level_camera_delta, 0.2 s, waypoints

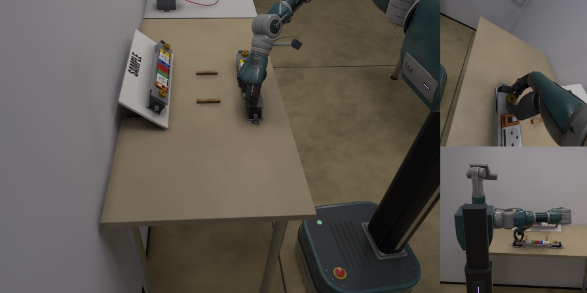R 121 688 914, 0 100 -1, -40 -1 -92, 15, tips 14 31 124, 23 63 125, 5 61 124, -10 43 56, -22 41 51. Base. Camera 744, 1 70 71, 100 -2 0

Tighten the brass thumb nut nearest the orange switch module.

R501500499500500500485t506527489i498483494m500488495r500500500l501499501 B500500500
